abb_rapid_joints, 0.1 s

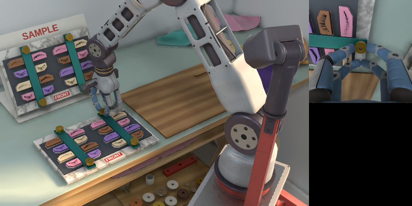R joints 8 34 110 -6 38 15, 808 -88 46, -2 -7 -100, 95 -31 0, 20, tips 18 -17 147, 18 19 147, -18 7 142, -18 -7 142. Torso joints 383. Base. Camera 94 1056 1051, 34 -73 -59, -89 -46 5
MoveAbsJ [7.8,33.6,109.6,-6.4,37.5,15.5], vmax, fine, tool0;
g_MoveTo 19.6;
Set_thumb [18.1,-16.8,146.7];
Set_index [18.4,18.8,146.6];
Set_middle [-18.4,6.9,142.0];
Set_ring [-18.4,-7.0,142.0];
Set_torso [383.1];
Set_base [0.0,0.0,0.0];

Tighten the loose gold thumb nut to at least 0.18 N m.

MoveAbsJ [7.9,33.6,109.4,-4.8,39.5,44.2], vmax, fine, tool0;
g_MoveTo 4.6;
Set_thumb [18.3,-6.0,142.3];
Set_index [18.4,3.4,140.7];
Set_middle [-18.4,5.4,141.4];
Set_ring [-18.4,-5.9,141.5];
